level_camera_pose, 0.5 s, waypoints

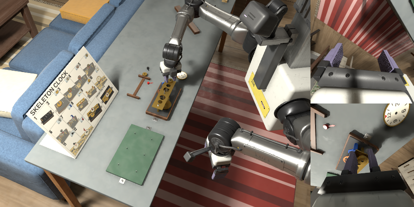R 78 1058 967, -1 100 -1, 95 1 31, 29. L 199 859 411, 0 100 0, -13 0 99, 94. Base. Camera 1946, 0 80 60, 100 0 0
R520765492499600499595501531029 L550715353500600500487500599094 B500500500

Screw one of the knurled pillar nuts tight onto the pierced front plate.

R520765489500600500595500530027
